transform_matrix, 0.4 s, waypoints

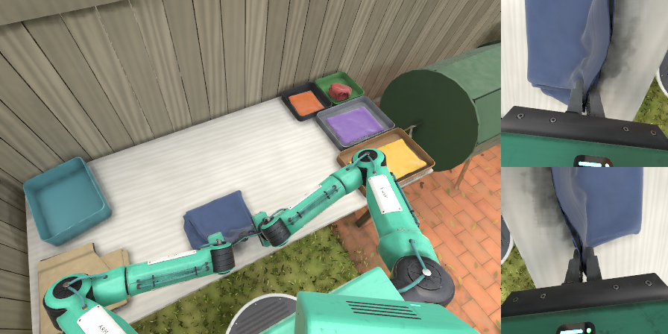R 455 -73 85, 45 7 -89, 89 0 45, 7. L 457 76 84, 45 -7 -89, -89 0 -45, 7. Base. Camera 161 115 1067, 47 -25 -85, -44 -90 2
right matrix: -0.035 0.891 0.453 0.455 0.997 0.003 0.071 -0.073 0.062 0.455 -0.889 0.085; gripper: 0.007
left matrix: -0.033 -0.891 0.454 0.457 -0.997 0.000 -0.071 0.076 0.063 -0.455 -0.888 0.084; gripper: 0.007
base: 0.000 0.000 0.000

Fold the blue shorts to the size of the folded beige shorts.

right matrix: -0.041 0.841 0.540 0.439 0.997 0.002 0.072 -0.075 0.059 0.542 -0.838 0.063
left matrix: -0.038 -0.839 0.542 0.439 -0.997 -0.001 -0.072 0.074 0.061 -0.544 -0.837 0.061; gripper: 0.008
